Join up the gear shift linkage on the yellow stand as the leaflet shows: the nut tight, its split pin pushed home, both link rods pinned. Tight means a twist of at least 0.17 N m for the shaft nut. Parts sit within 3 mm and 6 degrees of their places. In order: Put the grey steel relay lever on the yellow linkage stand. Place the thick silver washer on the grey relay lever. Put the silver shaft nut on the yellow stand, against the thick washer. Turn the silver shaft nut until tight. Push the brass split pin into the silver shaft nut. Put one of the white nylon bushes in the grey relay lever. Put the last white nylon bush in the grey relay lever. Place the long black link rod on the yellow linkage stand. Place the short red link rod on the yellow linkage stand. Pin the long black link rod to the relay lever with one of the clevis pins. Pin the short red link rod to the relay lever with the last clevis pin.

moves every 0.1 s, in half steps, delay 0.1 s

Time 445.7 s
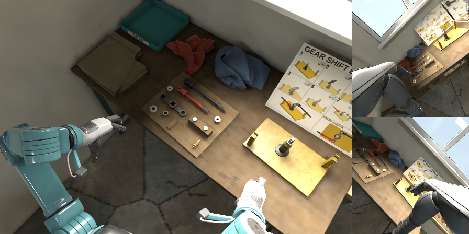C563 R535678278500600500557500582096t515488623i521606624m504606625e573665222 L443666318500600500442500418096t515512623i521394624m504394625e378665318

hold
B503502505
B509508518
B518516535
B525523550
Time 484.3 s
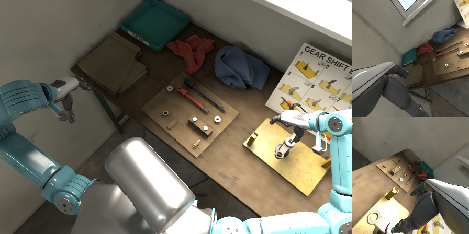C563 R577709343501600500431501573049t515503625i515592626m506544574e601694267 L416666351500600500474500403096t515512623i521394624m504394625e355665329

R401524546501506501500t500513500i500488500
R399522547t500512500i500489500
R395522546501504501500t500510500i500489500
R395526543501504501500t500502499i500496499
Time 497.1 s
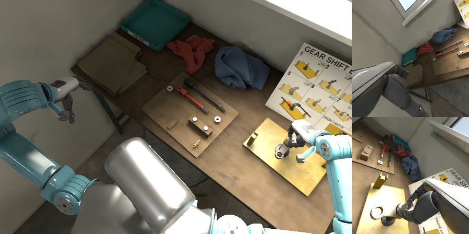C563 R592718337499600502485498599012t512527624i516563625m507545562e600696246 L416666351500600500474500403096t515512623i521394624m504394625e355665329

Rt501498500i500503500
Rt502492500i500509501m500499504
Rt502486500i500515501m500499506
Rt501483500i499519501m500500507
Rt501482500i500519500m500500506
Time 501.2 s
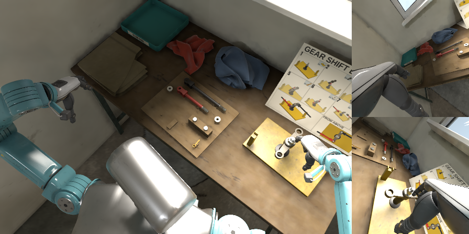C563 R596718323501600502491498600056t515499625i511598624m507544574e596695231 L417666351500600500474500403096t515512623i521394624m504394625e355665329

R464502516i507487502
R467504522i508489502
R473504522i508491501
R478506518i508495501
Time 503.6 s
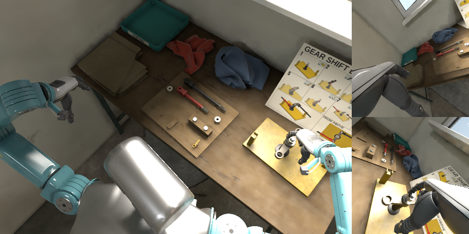C563 R595718327500600502486498599056t515499625i528596626m507544574e598695236 L416666351500600500474500403096t515512623i521394624m504394625e355665329

R512500481i496491501
R507500477i493488502
R503500476i492485502
R497500476i491481503
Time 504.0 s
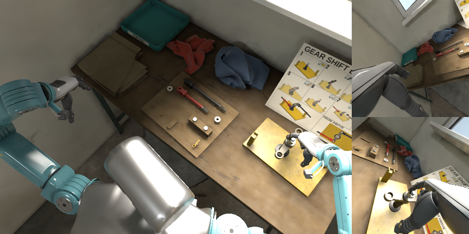C563 R594718324500600501484499599059t515499625i529603624m507544574e597695233 L416666352500600500474500403096t515512623i521394624m504394625e355665329

R493502483i489479502
R490504494i489482501e498506493
R486504507
R482500514i496507500
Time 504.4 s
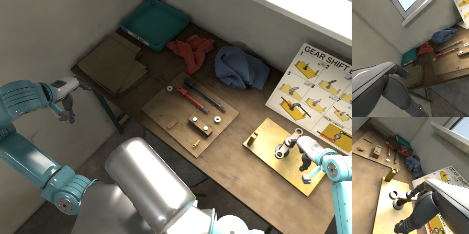C563 R592719322500600501485499599048t515499625i517582626m507544574e596695231 L417666351500600500474500403096t515512623i521394624m504394625e355665329

R488500516i498511500
R497500519i498513499
R508500521i498512498
R518500519i498512498
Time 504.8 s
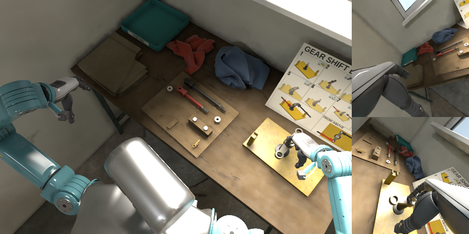C563 R590719326500600501484499599052t515499625i517589627m507544574e598695235 L416666351500600500474500403096t515512623i521394624m504394625e355665329

R525500511i497511498
R527500503i496505498
R520500496i497500499
Ri498497500
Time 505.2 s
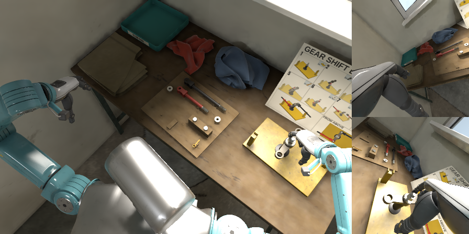C563 R595719327500600501485499599059t515499625i514602623m507544574e598695236 L416666351500600500474500403096t515512623i521394624m504394625e355665329

R504500498i499494501
Ri500494501
Ri501493502
Ri502493502
Ri502492502
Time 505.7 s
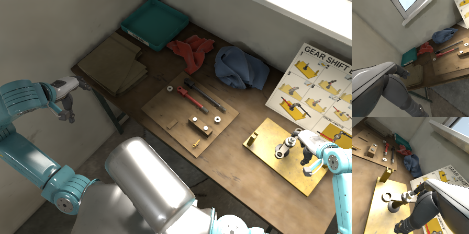C563 R596719327500600502486498599057t515499625i514598625m507544574e598695236 L416666351500600500474500403096t515512623i521394624m504394625e355665329

Ri502492502
Ri502491502
Ri502491502
Ri503490502
Ri503490501
Ri503489501
R499498492
R503496484i502489502
R504494477
R501494474i502486502
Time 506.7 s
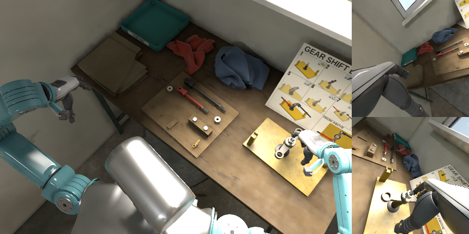C563 R596719326500600501486499599057t515499625i514599624m507544574e597695235 L416666352500600500474500403096t515512623i521394624m504394625e355665329

R493494475i503485502
R483498480i504489502
R479500487i503497501
R480500496i500506500
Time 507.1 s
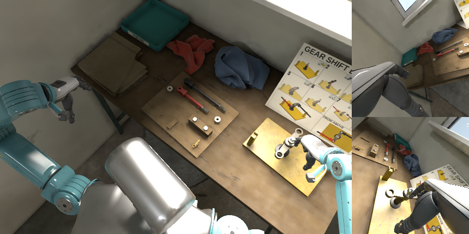C563 R596718322500600501486499599050t515499625i516584626m507544574e596695231 L416666351500600500474500403096t515512623i521394624m504394625e355665329

R482500503i498509499
R484502510i498509499
R490502518i499507499
R496502526i500509499
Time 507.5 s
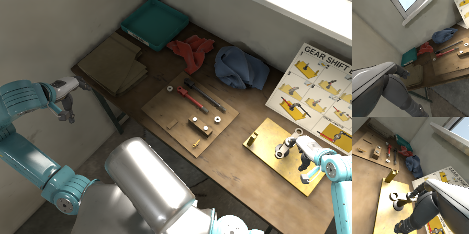C563 R592718322500600501486499599051t515499625i515587627m507544574e596695231 L416666351500600500474500403096t515512623i521394624m504394625e355665329

R506502527i499512498
R517502523i497514497
R523500513i497512497
R526500504
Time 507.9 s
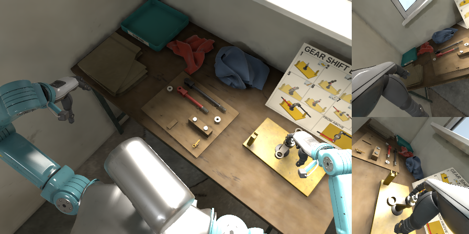C563 R592718327500600501484499599056t515499625i517598625m507544574e598695236 L416666351500600500474500403096t515512623i521394624m504394625e355665329

R524500494i496501500
R520500486i497497501
R513500479i498494501
R503502479i500492501
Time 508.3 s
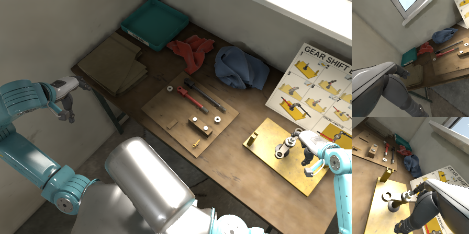C563 R597718325500600501485499599059t515499625i513603623m507544574e597695234 L416666351500600500474500403096t515512623i521394624m504394625e355665329

R494502479i501490502
R486502482i503490502
R479502487i504490503
R473502497i504493502
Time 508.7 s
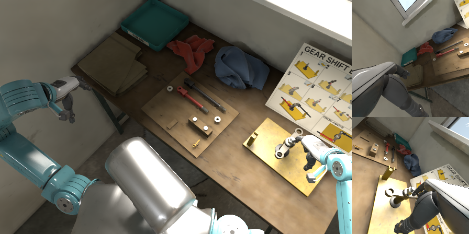C563 R596718321500600502487498599055t515499625i511594625m507544574e596695230 L417666351500600500474500403096t515512623i521394624m504394625e355665329

R475500507i504498501
R481500515i503502500
R488500519i502506500
R497500521i501508499
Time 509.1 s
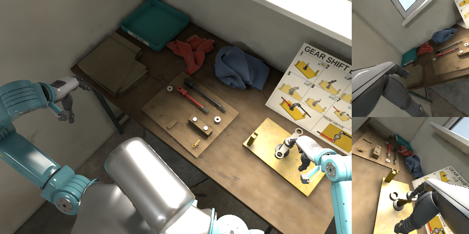C563 R592718322500600501486499599051t515499625i516586626m507544574e596695231 L416666351500600500474500403096t515512623i521394624m504394625e355665329

R504500522i500511499
R513500522i499513498
R519500517i499513498
R527500508i497512498
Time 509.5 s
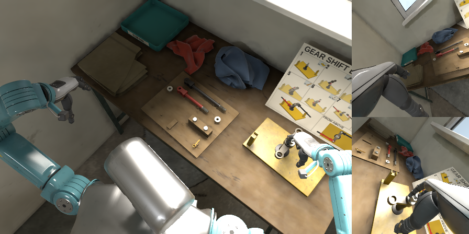C563 R592718326500600501484499599054t515499625i520592626m507544574e598695236 L416666351500600500474500403096t515512623i521394624m504394625e355665329

R527500497i496505499
R520500486i496500500
R514500481i496496500
R509500478i495492501
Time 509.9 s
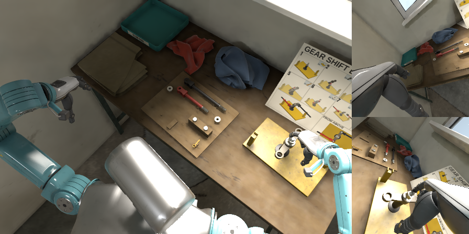C563 R596718326500600501485499599060t515499625i517606623m507544574e597695234 L416666352500600500474500403096t515512623i521394624m504394625e355665329

R497500479i497488502
R489498479i499486503
R481498486i503486503
R471500493i503488503
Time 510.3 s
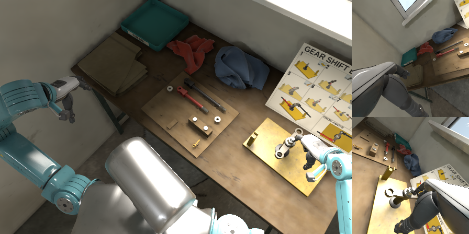C563 R597718322500600502487498599057t515499625i511599624m507544574e596694230 L417666351500600500474500403096t515512623i521394624m504394625e355665329

R466502502i504490502
R470504513i504498501
R487502521i503502500
R497502521i502506500
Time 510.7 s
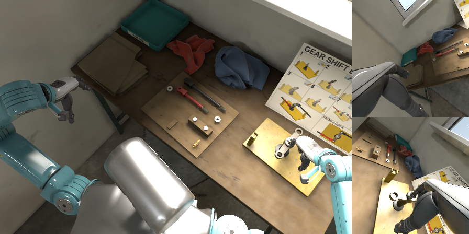C563 R591718323500600501486499599050t515499625i515584626m507544574e596694232 L416666351500600500474500403096t515512623i521394624m504394625e355665329

R506502521i500510499
R514502520i499513499
R524500516i498514498
R530500508i497514498
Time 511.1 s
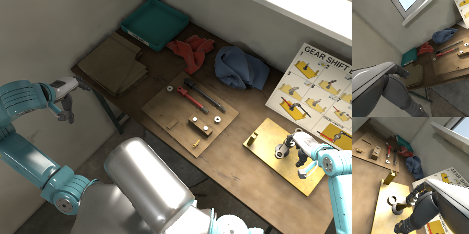C563 R591719326499600501484499599051t515499625i520587627m507544574e598695236 L416666351500600500474500403096t515512623i521394624m504394625e355665329

R530500502i495510498
hold
R505498497i496498500
Ri496495501
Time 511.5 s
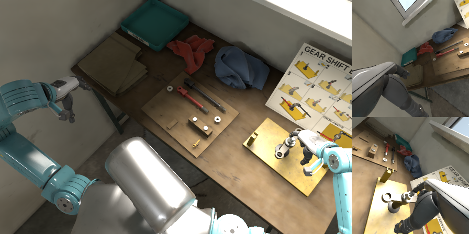C563 R595719327500600501485499599059t515499625i516603624m507544574e598695236 L416666351500600500474500403096t515512623i521394624m504394625e355665329

Ri497493501
Ri499493501
R499500499i501493501
Ri502494501
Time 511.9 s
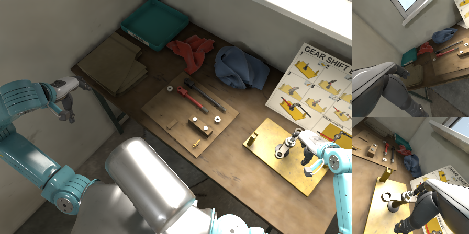C563 R596719327500600501486499599056t515499625i512597624m507544574e598695236 L416666351500600500474500403096t515512623i521394624m504394625e355665329

Ri502494501
Ri502493501
Ri503493501
hold
Ri503492502
R490500518500488500500t500505500i502495501
R475498553497470500500t500510500i502496501
R470498561497444500500t500511500
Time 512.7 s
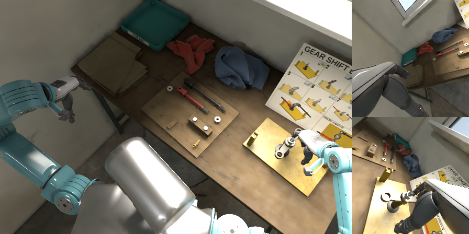C563 R595718329500600501481499598052t515501625i514593625m507544574e599696242 L416666351500600500474500403096t515512623i521394624m504394625e355665329

R481500537499418499500t500510500i500501500
R495502509500402500500t500510500i500501500e507504573
R500500500500396500500t500509500e502500582
R501500501500398500500i501488501m500500499
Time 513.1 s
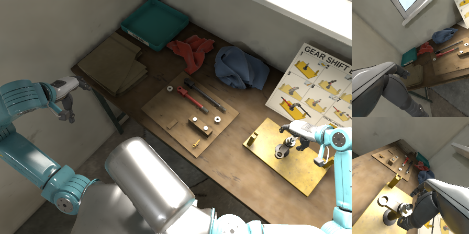C563 R591718335500600500430500571040t515514625i515593625m507544574e601697259 L416666351500600500474500403096t515512623i521394624m504394625e355665329

R500502503500404500500t500498500i500497500m500500501
R500500500500428500500t500501500i500494500
R499500499500464500500i499493500
R500500500499490499500t500502500i500489500
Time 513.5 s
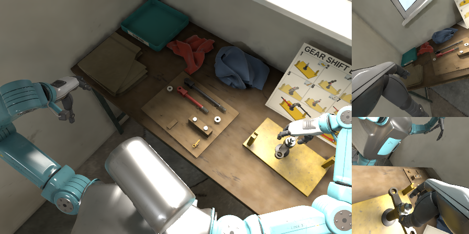C563 R591718336499600501402499520034t515517625i515587626m506544574e600697273 L416666351500600500474500403096t515512623i521394624m504394625e355665329

Rt500502500i500489500
Rt501512498i501489499m500500499
R500502500t503529492i503476494m500500497
Rt500502500i500496500m499500500
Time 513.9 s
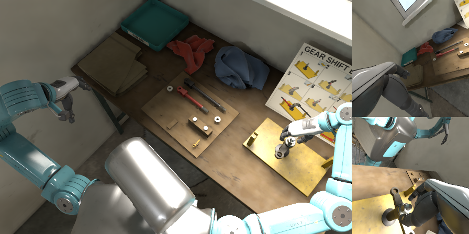C563 R591718336499600500402499518019t515524624i516573625m507544574e600697273 L416666351500600500474500403096t515512623i521394624m504394625e355665329

Rt500494501i499499501m500500501
Rt500500501i499501501m500500501
Rt502518495i502483495m500500498
Rt503532489i504471488m500500497
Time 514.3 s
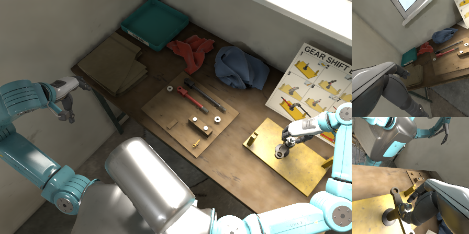C563 R591718336500600500402500519014t515526624i516566625m506544574e600697273 L416666351500600500474500403096t515512623i521394624m504394625e355665329

Rt503532487i504473488m500500497
Rt504531487i502474488m500500497
Rm500500497
Rt508531487m500500497
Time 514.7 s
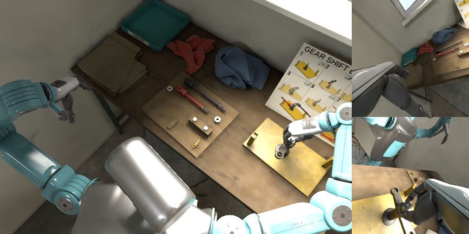C563 R592719335500600500402500519007t512530623i518560624m506544570e600697273 L416666351500600500474500403096t515512623i521394624m504394625e355665329

Rt508531487m500500497
Ri504475488m500500497
hold
Rm500500497
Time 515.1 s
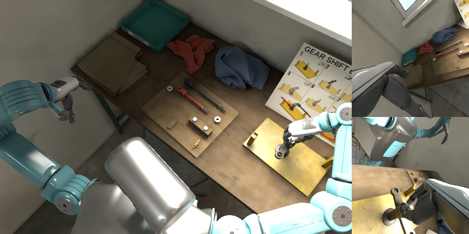C563 R592719336500600500402500519007t515530624i516560624m506544566e600697273 L416666351500600500474500403096t515512623i521394624m504394625e355665329

R497500500500504500500
R500500500500542500500
R500500500501586499500m500501498
R501500499501612499500
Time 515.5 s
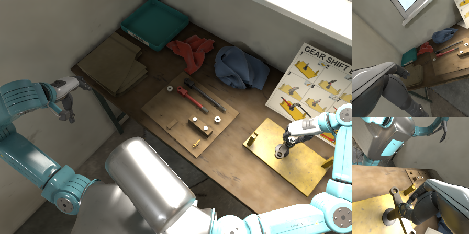C563 R592719336500600500404500529007t516530624i516560624m506544564e600698270 L416666352500600500474500403096t515512623i521394624m504394625e355665329

R501500499501616501500
R501500499501618501500
R501502496501618501500
R500502497501618501500
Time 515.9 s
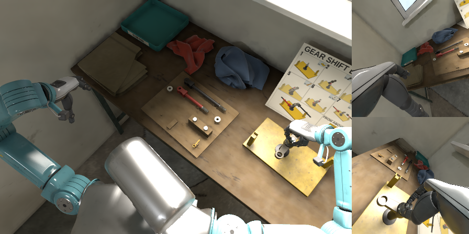C563 R592719336501600499464501593007t516531623i516561624m506545563e601697247 L416666351500600500474500403096t515512623i521394624m504394625e355665329

R500502497500618500500t504529488i504473487
R500502497500618500500
R499502499500618500500e507500552
R499502499500618500500t506527488i503471486e506500580
